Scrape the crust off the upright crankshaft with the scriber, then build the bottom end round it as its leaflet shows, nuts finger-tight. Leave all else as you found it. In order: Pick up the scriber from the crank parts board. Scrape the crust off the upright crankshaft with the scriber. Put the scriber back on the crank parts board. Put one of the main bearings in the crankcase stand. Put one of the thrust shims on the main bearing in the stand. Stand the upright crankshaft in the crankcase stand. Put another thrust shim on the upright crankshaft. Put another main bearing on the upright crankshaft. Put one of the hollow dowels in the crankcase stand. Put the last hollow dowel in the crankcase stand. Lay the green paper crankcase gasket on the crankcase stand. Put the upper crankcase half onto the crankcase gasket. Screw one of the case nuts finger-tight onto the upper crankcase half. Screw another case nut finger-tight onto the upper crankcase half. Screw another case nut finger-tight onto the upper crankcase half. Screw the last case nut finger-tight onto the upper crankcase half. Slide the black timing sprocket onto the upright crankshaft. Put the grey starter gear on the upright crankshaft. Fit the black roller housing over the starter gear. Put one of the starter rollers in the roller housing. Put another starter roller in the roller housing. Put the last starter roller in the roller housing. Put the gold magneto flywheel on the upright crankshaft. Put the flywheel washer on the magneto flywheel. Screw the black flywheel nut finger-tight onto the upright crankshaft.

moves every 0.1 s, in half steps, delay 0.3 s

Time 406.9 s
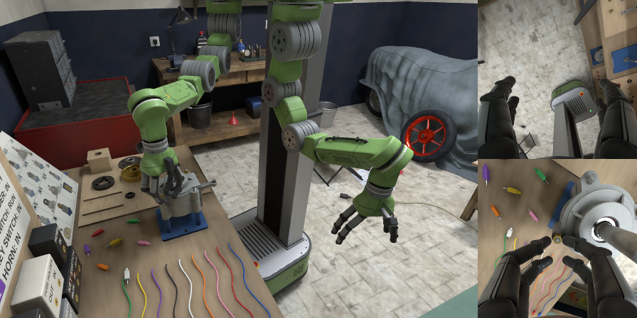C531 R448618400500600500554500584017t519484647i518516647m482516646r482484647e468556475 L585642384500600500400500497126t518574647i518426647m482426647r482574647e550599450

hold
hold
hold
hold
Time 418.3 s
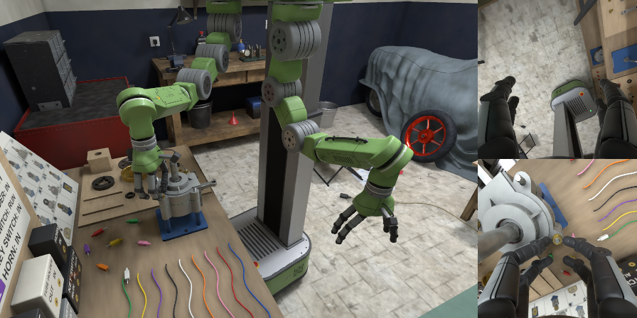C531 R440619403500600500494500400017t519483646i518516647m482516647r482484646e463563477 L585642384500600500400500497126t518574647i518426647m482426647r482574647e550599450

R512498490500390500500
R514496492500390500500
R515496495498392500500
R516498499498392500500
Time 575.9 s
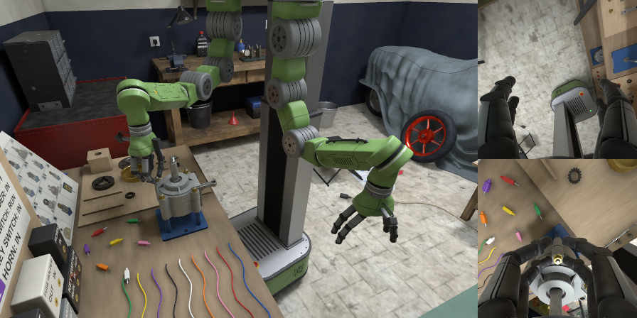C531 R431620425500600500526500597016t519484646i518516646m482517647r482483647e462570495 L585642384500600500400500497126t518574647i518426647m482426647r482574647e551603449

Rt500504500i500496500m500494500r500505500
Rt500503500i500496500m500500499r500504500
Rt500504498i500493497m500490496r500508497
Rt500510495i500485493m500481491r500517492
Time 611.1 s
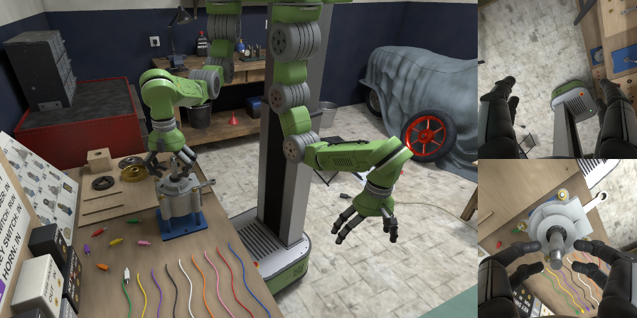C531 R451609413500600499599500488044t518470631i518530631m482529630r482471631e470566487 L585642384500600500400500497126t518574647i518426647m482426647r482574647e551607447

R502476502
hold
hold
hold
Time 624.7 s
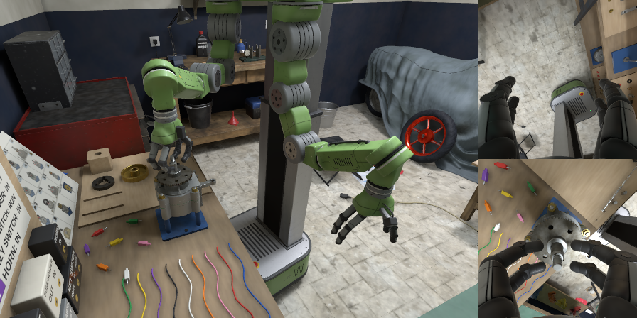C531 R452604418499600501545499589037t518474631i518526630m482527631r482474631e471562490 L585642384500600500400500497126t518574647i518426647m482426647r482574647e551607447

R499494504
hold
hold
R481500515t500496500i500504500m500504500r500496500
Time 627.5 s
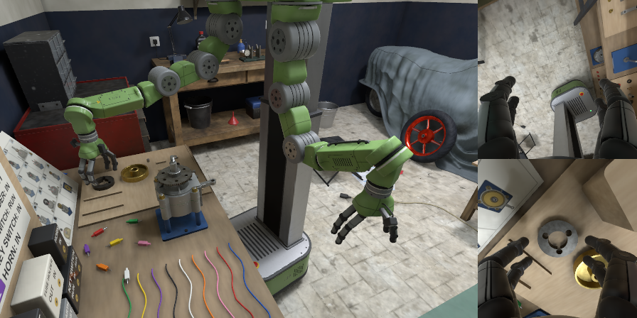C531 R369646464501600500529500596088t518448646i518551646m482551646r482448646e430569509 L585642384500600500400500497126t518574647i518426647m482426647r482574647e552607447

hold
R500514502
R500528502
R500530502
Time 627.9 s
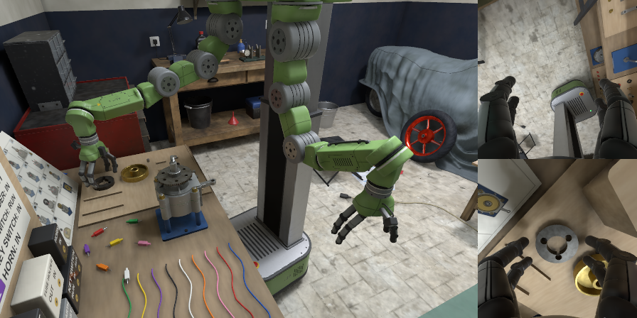C531 R368647465500600500529500596088t518448646i518551646m482551646r482448646e430570509 L585642384500600500400500497126t518574647i518426647m482426647r482574647e552607447

R500520502
R502510502
hold
hold
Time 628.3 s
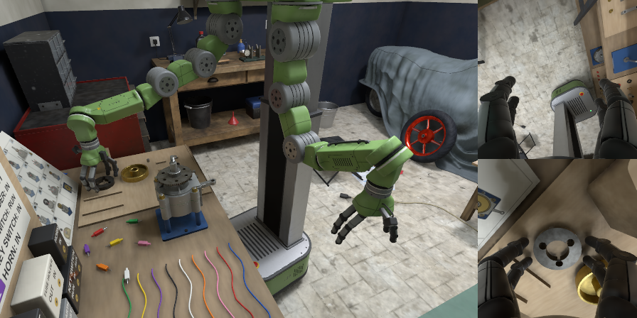C531 R368653464500600500529500596088t518448646i518551646m482551646r482448646e429570508 L585642384500600500400500497126t518574647i518426647m482426647r482574647e552607447

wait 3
Rt500506500i500494500m500494500r500506500
hold
Ri500494500m500494500
Ri500494498m500494498r500506499
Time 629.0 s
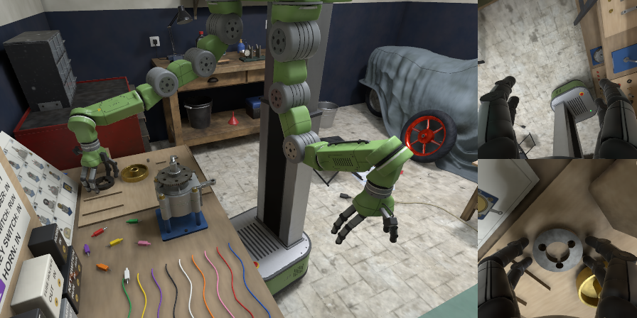C531 R368653464500600500529500596088t518448646i518552646m482551646r482448646e429570508 L585642384500600500400500497126t518574647i518426647m482426647r482574647e552607447

Rt500501500i500494496m500494496r500506497
Rt500502500i500493493m500494493r500506496
Rt500503499i500499500m500500501r500506493
Rt500505498r500501501
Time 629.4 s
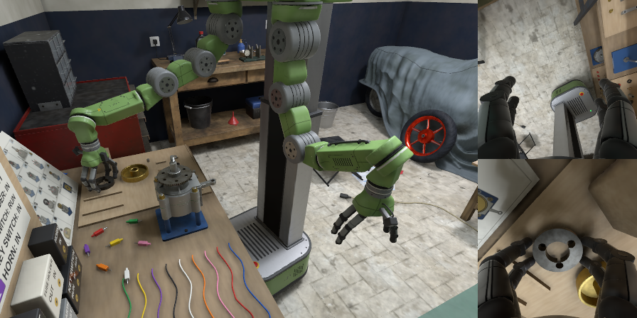C531 R368653464500600500529500596074t518454646i518544645m482544645r482455646e429570508 L585642384500600500400500497126t518574647i518426647m482426647r482574647e552607447

Rt500506495i500501503m500501503
R501498504t500504497i500497500m500498500r500504500
Rt500511500i500480496m500481496r500520494
Rt500522499i500465490m500466491r500533489
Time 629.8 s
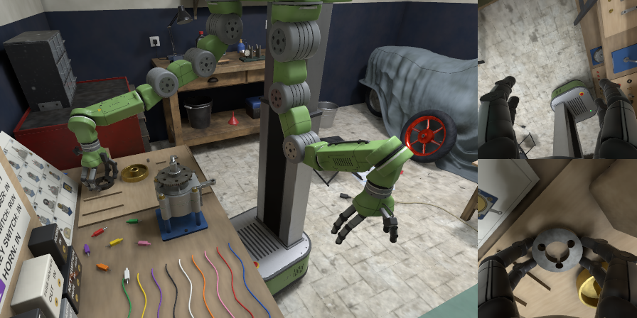C531 R368654464500600500529500596071t518457645i518543644m482543645r482457642e429570508 L585642384500600500400500497126t518574647i518426647m482426647r482574647e552607447

Rt500530495i500456484m500457485r500541484
Rt500530493
Ri500458485
Rm500459486
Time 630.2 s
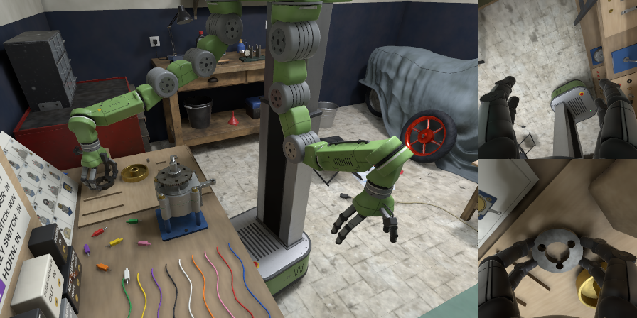C531 R368654464500600500529500596066t519460645i518541643m482541644r482460642e429570508 L585642384500600500400500497126t518574647i518426647m482426647r482574647e552607447

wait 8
R502492502
R502484502
R500472502500498500500
R502460502
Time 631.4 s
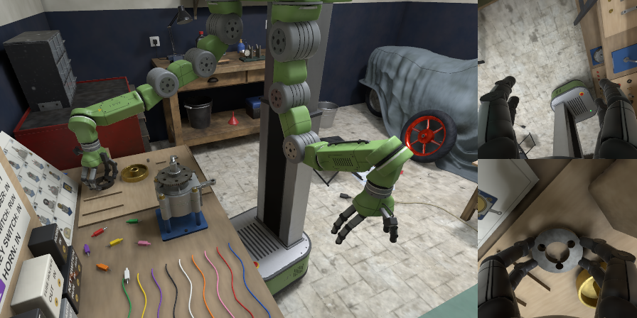C531 R368654464500600500529500596065t519460645i518540643m482540643r482460642e429570508 L585642384500600500400500497126t518574647i518426647m482426647r482574647e552607447

R504460503
R503476505
hold
hold
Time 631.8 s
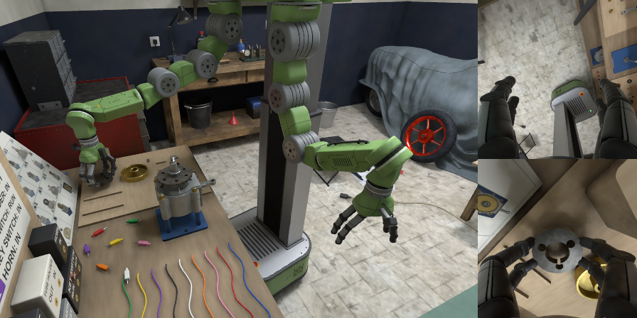C531 R368648464500600500529500596065t519460645i518540643m482540643r482460642e430570509 L585642384500600500400500497126t518574647i518426647m482426647r482574647e552607447

hold
R518482491
R538466479
R559448466
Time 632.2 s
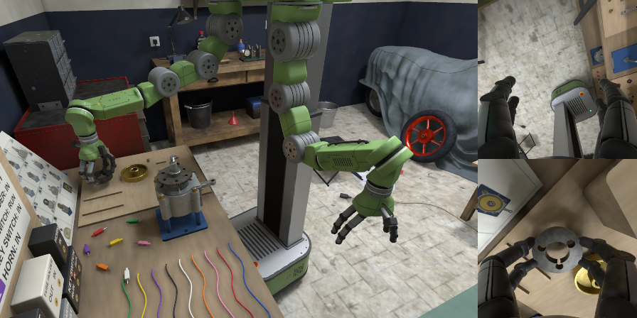C531 R368647465500600500529500596065t519460645i518540643m482540643r482460642e430570509 L585642384500600500400500497126t518574647i518426647m482426647r482574647e552607447

R572440460i501458484r501540486e543496490 Le500502500
R579432456e545488488 Le500502500
R581432456
R581432456
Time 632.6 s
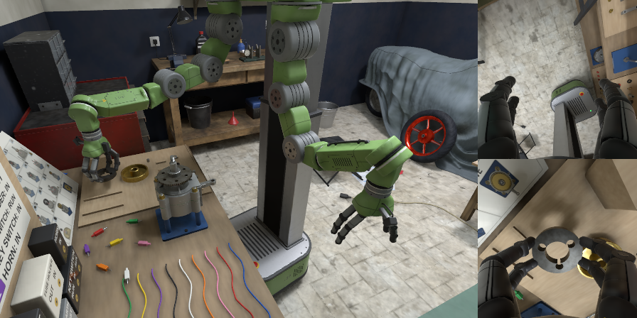C531 R376639459499600500529501596065t519460645i518540643m482540643r482460642e435572509 L585642384500600500400500497126t518574647i518426647m482426647r482574647e552607447

R581432456
R583430456
R585432457
R585434457
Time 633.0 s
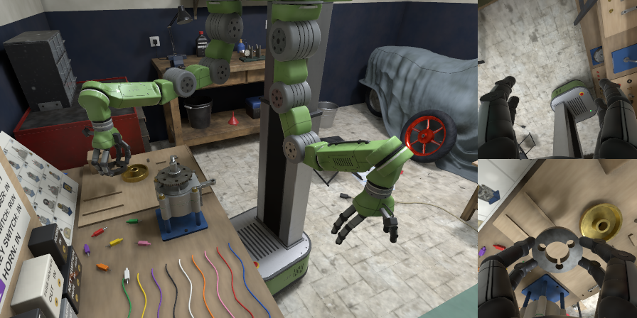C531 R393626450499600500529501596065t519460645i518540643m482540643r482460642e445570507 L585642384500600500400500497126t518574647i518426647m482426647r482574647e552607447

R585432457
R585432457
R585434457
R585436457
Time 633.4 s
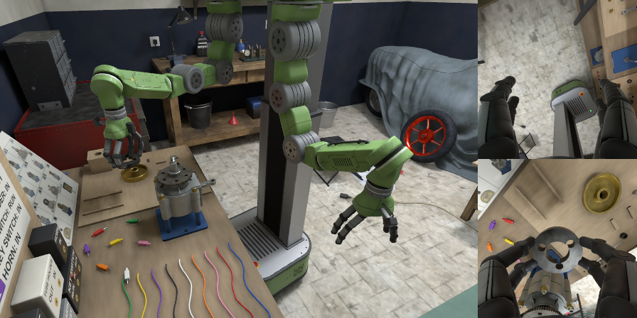C531 R410613440499600500529501596065t519460645i518540643m482540643r482460642e453566504 L585642384500600500400500497126t518574647i518426647m482426647r482574647e552607447

R587438457i501458484m501459487r501540486
R588440455i501458484m501459487r501540486
R590444455i501458484m501459487r501540486
R587456457i501458484m501459487r501541486
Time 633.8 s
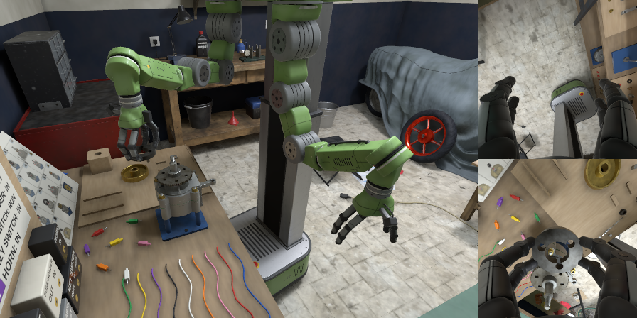C531 R428600431499600500529500596065t519460645i518540643m482540643r482460642e460559499 L585642384500600500400500497126t518574647i518426647m482426647r482574647e551607447

R580472462i501459483m501459486r501541486
R555500476i501458483m501459486r501541486
R530520489i501459484m501460487r501541486
R510520500i501459484m502460487r501541486
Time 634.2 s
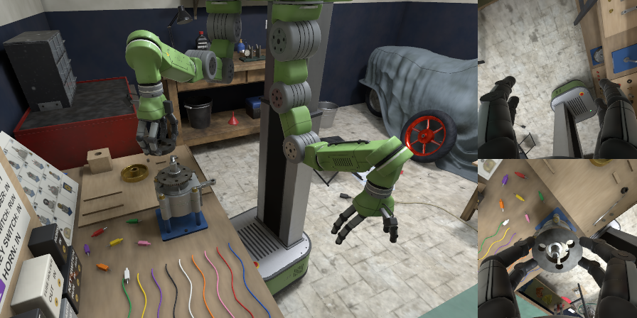C531 R446590421500600500529500596065t519460645i518540643m482540643r482460642e467551492 L585642384500600500400500497126t518574647i518426647m482426647r482574647e551607447

Ri501459484m502460487r502541486
Ri502459484m502460487r502541486
R502496502i502459484m502460487r502541487
Ri502459484m502460487r502541487
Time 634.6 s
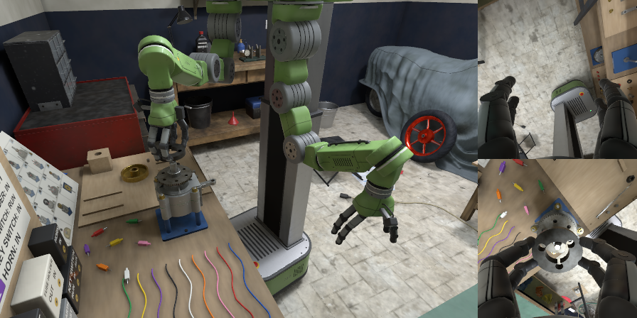C531 R452593418500600500529500596065t519460645i518540643m482540643r482460642e471553490 L585642384500600500400500497126t518574647i518426647m482426647r482574647e551607448

Ri502459484m502460487r502541486
R501498504i502459484m502460487r502541486
R501506504500500502500i502459484m502460487r502541486
R501516504499500504500i502459484m502460487r502541486
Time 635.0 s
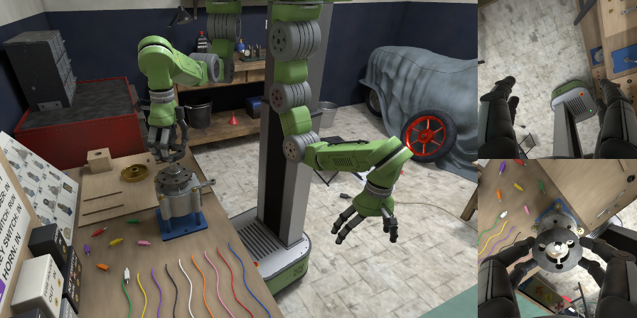C531 R452593418500600500529500596065t519460645i518540643m482540643r482460642e471553490 L585642384500600500400500497126t518574647i518426647m482426647r482574647e551607447

R501526504499500504500i502459484m502460487r502541486
R502532502i502459484m502460487r502541486
R502538502i502459484m502460487r502541486
R501540504i502459484m502460487r502541486
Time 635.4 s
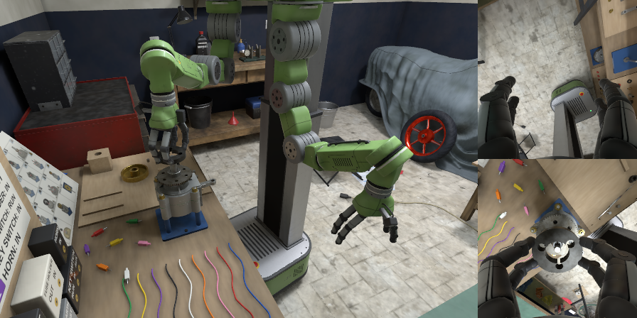C531 R452596418498600500528501596065t519460645i518540643m482540643r482460642e471555490 L585642384500600500400500497126t518574647i518426647m482426647r482574647e551607447

R501538504i502459484m502460487r502541486
R499534504i502459484m502460487r502541486
R499526504i502459483m502460487r502541486
R501518504i502459483m502460487r502541486
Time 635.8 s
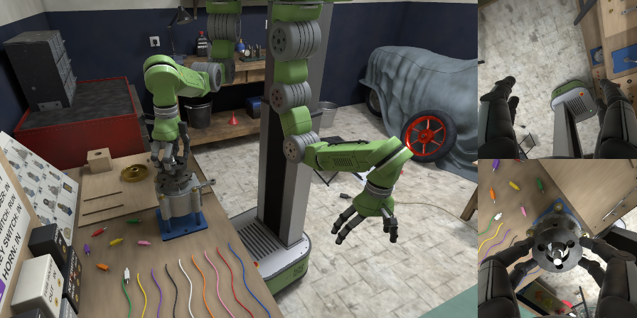C531 R452605418498600500529501596065t519460645i518540643m482540643r482460642e472561491 L585642384500600500400500497126t518574647i518426647m482426647r482574647e551607447

R502508502i502459483m502460487r502541486
Ri502459483m502460487r502541486
Ri502459484m502460487r502541486
Ri502459484m502460487r502541486
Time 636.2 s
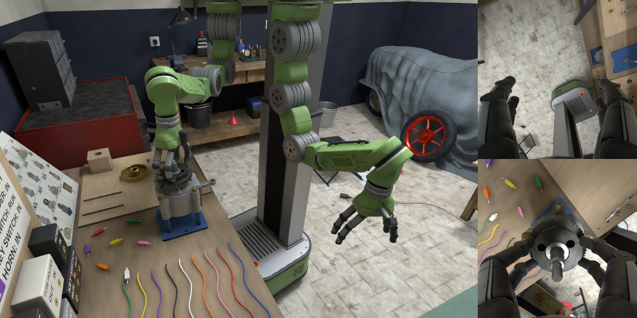C531 R452610418498600500529501596065t519460645i518540642m482540643r482460642e472565491 L585642384500600500400500497126t518574647i518426647m482426647r482574647e551607447

R501500504t499523495i502468490m502469492r502532492
Rt499508499i501488498m501489499r501511499
Rt500500501i500500501m500500501r500500501
Rt500499502i500501502m500501502r500499502
Rt500499502i500501504m500501503r500499504
R500502502t500499501i500501503m500502502r500499503
Rt500495500i500505502m500506502r500495502
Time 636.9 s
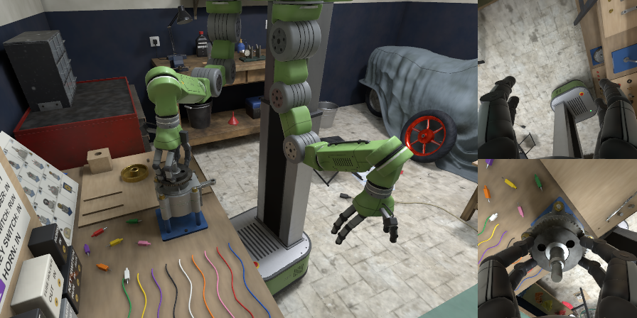C531 R452610418498600499529501596067t519458645i518541643m482541644r482458643e472566491 L585642384500600500400500497126t518574647i518426647m482426647r482574647e551607447

Rt500491500i500508501m500509501r500493501
Rt499494500i500509501m500509501r500491501
Ri500507500m500509500r500493500
R501500504500500502500i500501500m500507500r500497500
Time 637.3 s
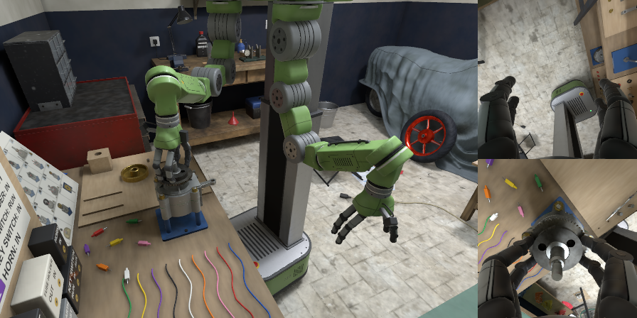C531 R452610418498600499529501596073t519455647i518544646m482544646r482456646e472565491 L585642384500600500400500497126t518574647i518426647m482426647r482574647e551607447

R501484504i500498500m500503500r500501500
R501466504m500499500
R499442504m500497500
R500428502
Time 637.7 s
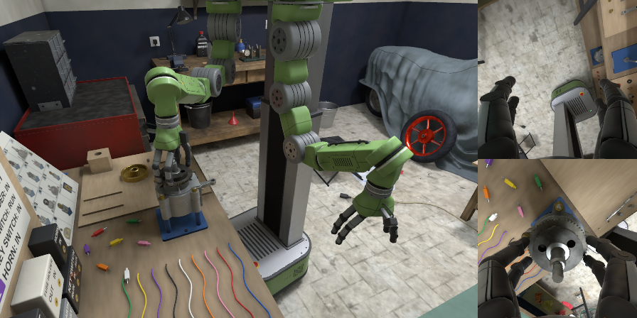C531 R452610418498600500529501596088t519449647i518553647m482553647r482448647e472566491 L585642384500600500400500497126t518574647i518426647m482426647r482574647e551607447

R502432502m500498500
R502444502
R501466504
hold
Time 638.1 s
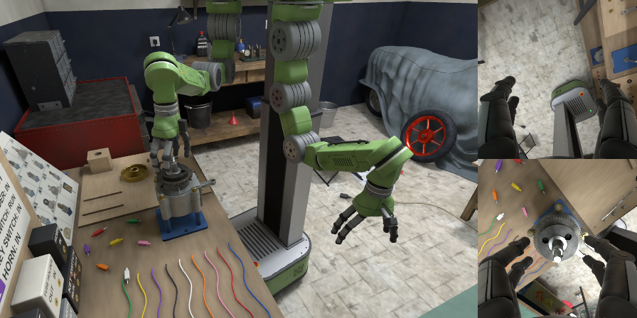C531 R452600418497600499529502596086t519450647i518551647m482552647r482449647e472559491 L585642384500600500400500497126t518574647i518426647m482426647r482574647e551607447

hold
hold
R524496513500498500500t500505500i500496500m500495500r500505500e512492510
R548496525500496500500t500510495i500490496m500490496r500510495e526494527
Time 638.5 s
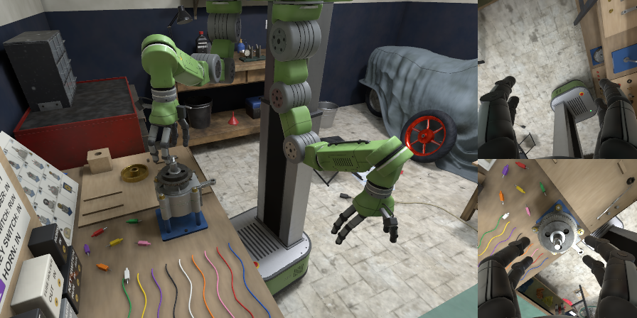C531 R452593418497600499529501596086t519449647i518551647m482551647r482449647e472554490 L585642384500600500400500497126t518574647i518426647m482426647r482574647e551607447

R564502548500492500500t500510493i500489493m500489493r500511493
R564516571500490498500t500507493i500488488m500488487r500512487
R545536586500488498500t500507492i500488487m500488487r500512488
R522554591502486498500t500511491i500489491m500489492r500511492e516558580
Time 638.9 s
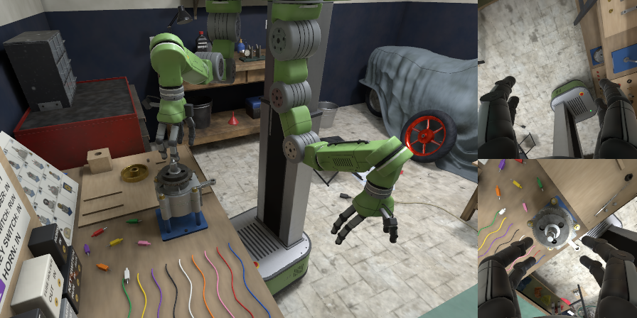C531 R458592421497600499527502596070t518457644i518543645m482543645r482457644e474553493 L585642384500600500400500497126t518574647i518426647m482426647r482574647e551607448

R500568591502486498500t500509493i500490496m500490497r500510497e508568577
R486576587502486498500t500505496m500494499r500506499e505570574
R479580580502486498500t500503498i500494499m500494499r500506499e502564569
R474582577504486499500t500504499i500495499m500494499r500506499
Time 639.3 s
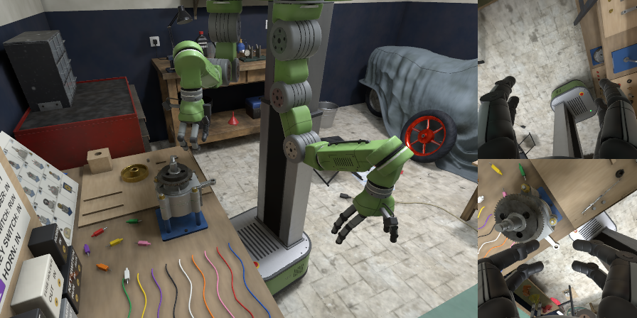C531 R466601438498600498518502598043t518469633i518528631m482528631r482472631e480562509 L585642384500600500400500497126t518574647i518426647m482426647r482574647e551607447

R471584572502486498500t500507500i500496500
R469588568502486498500t500505500
R470590564502486498500t500504500m500499500r500501500
R473590560502488500500t500499500i500498500m500499500r500501500
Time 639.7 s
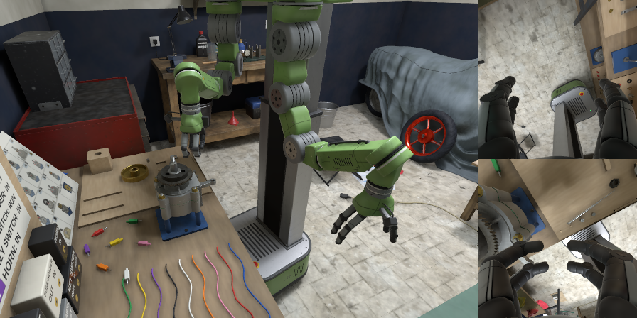C531 R461617454499600499508501600030t518475630i518521630m482521631r482479630e481576525 L585642384500600500400500497126t518574647i518426647m482426647r482574647e551607447

R476590555500490500500t500502499i500494498m500495498r500505498
R479584547500492500500t500501500i500499500m500499500r500501500
R485568536500494500500t500502500i500502500m500501500r500499500
R492550523m500503501r500497501
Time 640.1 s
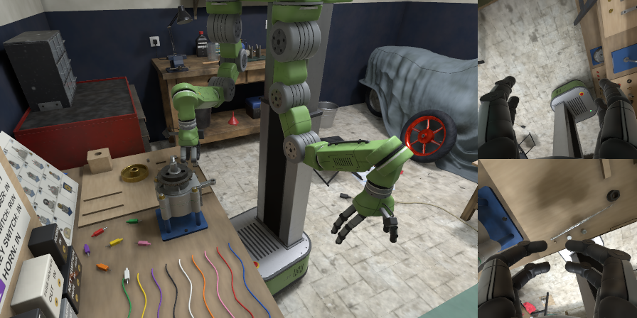C531 R455636467500600500498500600024t518479631i518519631m482519630r482481630e482586537 L585642384500600500400500497126t518574647i518426647m482426647r482574647e551607447

R496526511m500502501
hold
R500500502
hold
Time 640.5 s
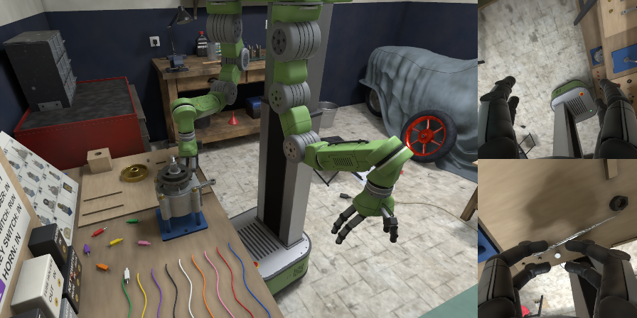C531 R453650473500600500495500600023t518481630i518519630m482519630r482481630e484592543 L585642384500600500400500497126t518574647i518426647m482426647r482574647e551607447

R500502502
R502512502
R502524500
R502526500
R502520500
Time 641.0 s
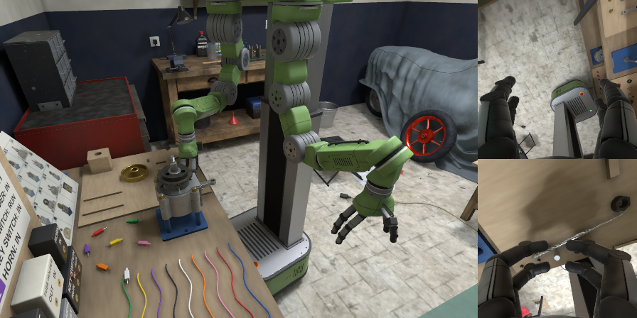C531 R452650473500600500495500600023t518481630i518519630m482519631r482481630e484593543 L585642384500600500400500497126t518574647i518426647m482426647r482574647e551607447

R500510502
R500504502
hold
hold
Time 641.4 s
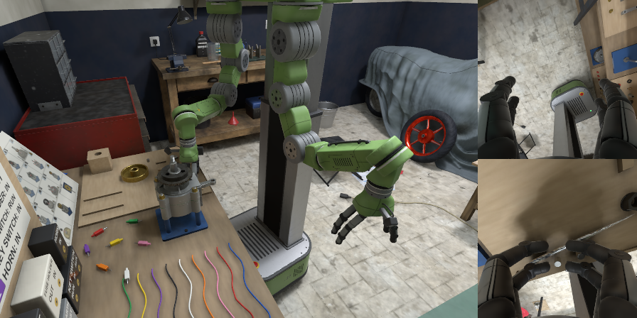C531 R453655473500600500495500600023t518481630i518519630m482519631r482481630e484594543 L585642384500600500400500497126t518574647i518426647m482426647r482574647e551607447

Rt500503500i500497500m500497500r500502500
Rt500506500i500495500m500495500r500505500
Rm500495500
Ri500495500m500495500r500505500
Rt500502500i500495500m500495500r500505500
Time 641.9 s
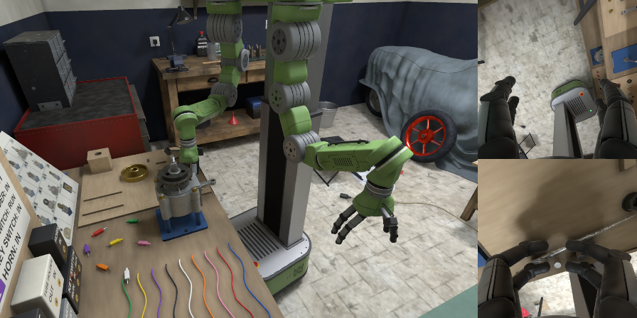C531 R453655473500600500495500600022t518481630i518519630m482519631r482481630e484595543 L585642384500600500400500497126t518574647i518426647m482426647r482574647e551607447

Rt500502500i500495500m500495500r500505500
Rt500503500i500495500m500495500r500505500
Rt500504500i500495500m500500499r500499500
Rt500504500i500495500m500500499
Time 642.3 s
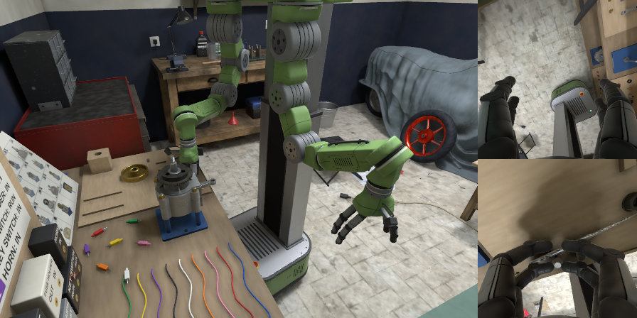C531 R453655473500600500495500600010t518487630i518513630m482513631r482487630e484595543 L585642384500600500400500497126t518574647i518426647m482426647r482574647e551607447

Rt500504500i500496500
Rt500504500i500497500
Rt500499500i500499500r500501500
Rt500501498i500496497m500496498r500505498
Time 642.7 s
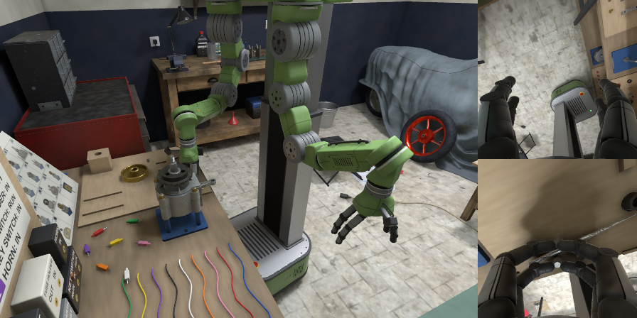C531 R453655473500600500495500600000t518491631i518507631m482512631r482487631e484594543 L585642384500600500400500497126t518574647i518426647m482426647r482574647e551607447

Rt500502497i500494496m500494497r500506497
Rt500503498
Rm500494497
Rt500503498i500494497m500493497r500506497
Rt500504498r500507497
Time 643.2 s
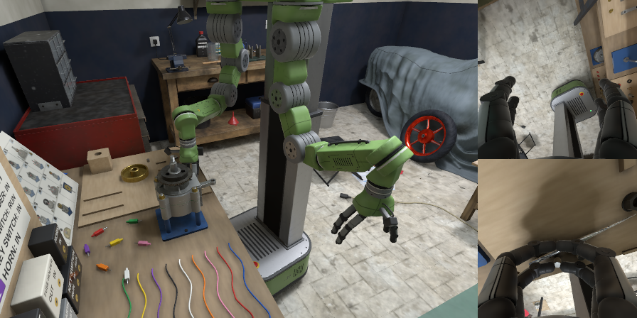C531 R453655473500600500495500600000t518492630i518505630m482511630r482488630e484594543 L585642384500600500400500497126t518574647i518426647m482426647r482574647e551607447

R500498502i500493496m500492496r500508496
R500490502t500505497i500492495m500491495r500509495
R500480502m500490495
R500468502t500506496i500491494m500490494r500510494
R500462502i500490494m500489494r500511494
R502474502t500507496i500489493m500488493r500512493
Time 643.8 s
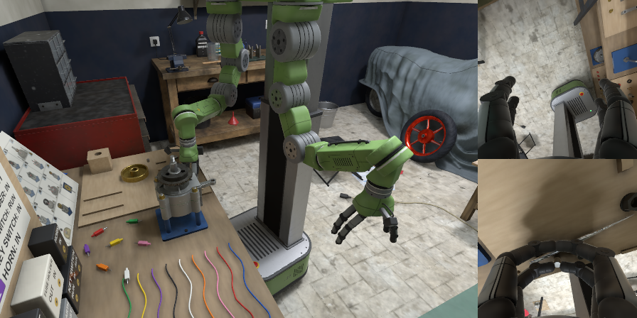C531 R453654473500600500495500600000t518493630i518504630m482511630r482488630e484594543 L585642384500600500400500497126t518574647i518426647m482426647r482574647e551607447

hold
hold
hold
R491482484500508500500
